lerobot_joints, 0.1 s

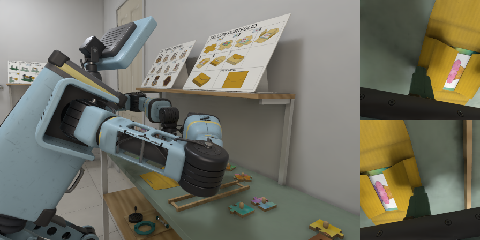R joints 99 57 -66 122 -96 94 -118, 442 -239 26, 0 11 -99, 0 -99 -11, 0. L joints 126 4 -96 95 91 -78 91, 440 -78 26, 0 -10 -100, 0 -100 10, 0. Torso joints 305. Base. Camera -9 -869 355, 52 84 -15, 85 -53 3
{"right_j1.pos": 99.1, "right_j2.pos": 56.6, "right_j3.pos": -65.6, "right_j4.pos": 122.0, "right_j5.pos": -96.4, "right_j6.pos": 94.4, "right_j7.pos": -118.1, "right_grip.pos": 0, "left_j1.pos": 125.6, "left_j2.pos": 4.4, "left_j3.pos": -96.5, "left_j4.pos": 95.4, "left_j5.pos": 91.3, "left_j6.pos": -77.8, "left_j7.pos": 91.0, "left_grip.pos": 0, "t1.pos": 305.1, "forward.pos": 0.0, "left.pos": 0.0, "turn_left.pos": 0.0}

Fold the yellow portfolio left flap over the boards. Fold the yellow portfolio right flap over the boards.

{"right_j1.pos": 99.2, "right_j2.pos": 57.2, "right_j3.pos": -65.4, "right_j4.pos": 122.0, "right_j5.pos": -96.0, "right_j6.pos": 94.6, "right_j7.pos": -118.6, "right_grip.pos": 0, "left_j1.pos": 125.9, "left_j2.pos": 5.0, "left_j3.pos": -96.2, "left_j4.pos": 96.1, "left_j5.pos": 91.4, "left_j6.pos": -78.1, "left_j7.pos": 91.1, "left_grip.pos": 0, "t1.pos": 305.1, "forward.pos": -0.1, "left.pos": 0.1, "turn_left.pos": 0.0}
